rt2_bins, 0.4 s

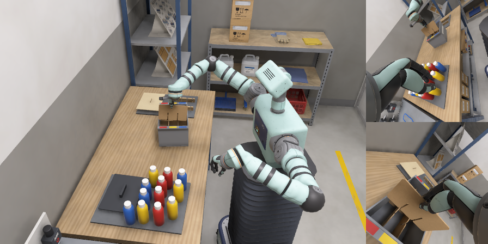R 508 -354 266, 5 -7 -100, -5 -100 6, 0, tips 13 34 104, 18 45 105, 4 44 106. L 363 281 341, 4 -4 -100, -50 86 -6, 12, tips 12 -27 105, 17 -52 105, 4 -51 106. Base. Camera 608 1200 1307, -9 -80 -60, -99 12 -1

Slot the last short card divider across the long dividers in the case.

0 125 129 125 128 128 128 255 128 128 128 128 128 128 128 128 128 128 128 128 128 128 128 218 128 128 128 128 128 128 128 128 128 128 128 128
